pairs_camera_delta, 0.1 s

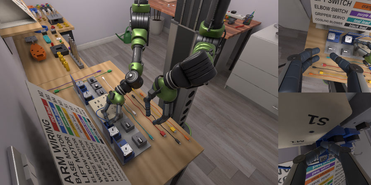R -143 138 764, -24 94 -22, 93 16 -33, 0, tips 0 -5 142, 12 -2 143, -12 15 148. L 50 87 577, -29 85 45, -66 -51 55, 26, tips 0 22 145, 12 -20 146, -12 -20 146. Base. Camera 1502, 2 -72 -70

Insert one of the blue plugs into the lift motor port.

R: position x=+0 y=+3 z=+3 rotation rx=+0.1 ry=+0.0 rz=+0.0 thumb thumb_x=+0 thumb_y=+10 thumb_z=-5 index index_x=+0 index_y=-5 index_z=-3 middle middle_x=+0 middle_y=-16 middle_z=-7 | L: position x=+0 y=+0 z=+0 grip=+1 thumb thumb_x=+0 thumb_y=+0 thumb_z=+0 index index_x=+0 index_y=+0 index_z=+0 middle middle_x=+0 middle_y=+0 middle_z=+0
